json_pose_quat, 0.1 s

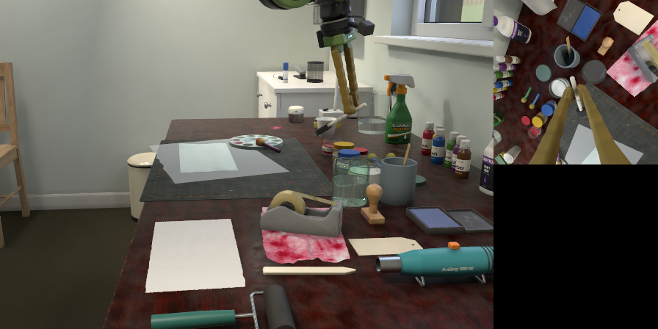R 859 -425 210, 19 -15 -97, -98 -1 -19, 7. Camera -133 -969 386, 73 62 -27, 65 -76 0
{"arm": {"position": [0.859, -0.425, 0.210], "rotation": [0.016, -0.701, 0.703, -0.120], "gripper": 0.007}}

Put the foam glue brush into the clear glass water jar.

{"arm": {"position": [0.858, -0.440, 0.222], "rotation": [-0.019, -0.741, 0.652, -0.158], "gripper": 0.000}}
